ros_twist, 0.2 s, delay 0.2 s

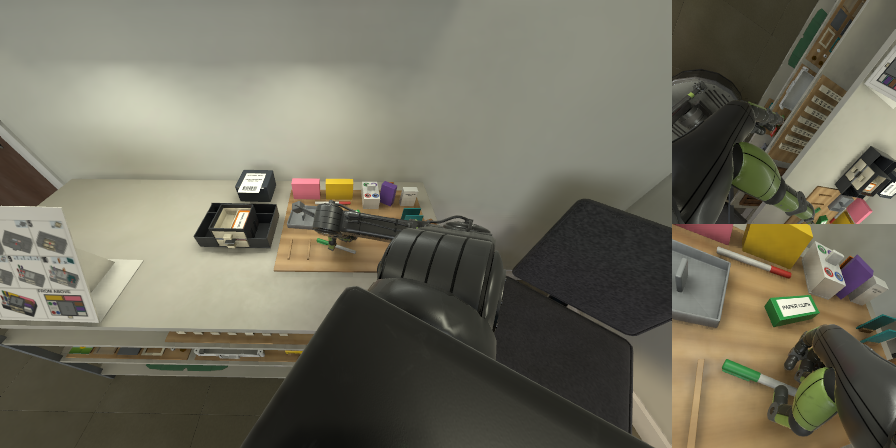R 308 -469 26, 6 8 -100, 4 -100 -7, 10, tips 17 29 106, 18 65 108, 6 43 74, -10 40 66, -21 39 59. L 427 191 206, 28 -93 -24, -11 -28 95, 96, tips 15 12 123, 21 -106 124, 4 -106 125, -13 -107 122, -28 -104 102. Base. Head -58 47. Camera 63 -68 621, 36 -58 -73, -85 -53 0

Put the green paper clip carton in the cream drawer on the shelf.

right_twist: {linear: {x: 0.002, y: -0.002, z: 0.007}, angular: {x: 0.00, y: 0.00, z: 0.00}}
right_gripper: {position: 0.010}
right_thumb: {thumb_x: 0.000, thumb_y: 0.000, thumb_z: 0.000}
right_index: {index_x: 0.000, index_y: 0.000, index_z: 0.000}
right_middle: {middle_x: 0.000, middle_y: 0.000, middle_z: 0.000}
right_ring: {ring_x: 0.000, ring_y: 0.000, ring_z: 0.000}
right_little: {little_x: 0.000, little_y: 0.000, little_z: 0.000}
left_twist: {linear: {x: 0.000, y: 0.000, z: 0.000}, angular: {x: 0.00, y: 0.00, z: 0.00}}
left_gripper: {position: 0.096}
left_thumb: {thumb_x: 0.000, thumb_y: 0.000, thumb_z: 0.000}
left_index: {index_x: 0.000, index_y: 0.000, index_z: 0.000}
left_middle: {middle_x: 0.000, middle_y: 0.000, middle_z: 0.000}
left_ring: {ring_x: 0.000, ring_y: 0.000, ring_z: 0.000}
left_little: {little_x: 0.000, little_y: 0.000, little_z: 0.000}
cmd_vel: {linear: {x: 0.000, y: 0.000}, angular: {z: 0.00}}
head: {pan: 0.00, tilt: 0.00}
